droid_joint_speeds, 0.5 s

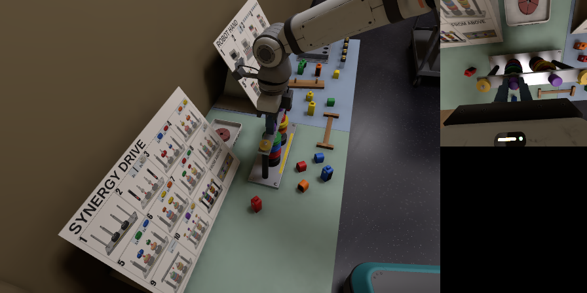R joints 30 38 83 0 59 -13, 591 -303 154, 0 0 -100, -30 -96 0, 21. Torso joints 471. Camera 621 206 638, 15 -66 -73, -99 -9 -12

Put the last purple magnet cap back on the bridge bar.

[0.00, 0.00, 0.00, 0.00, 0.00, 0.00, 0.66, 0.000]
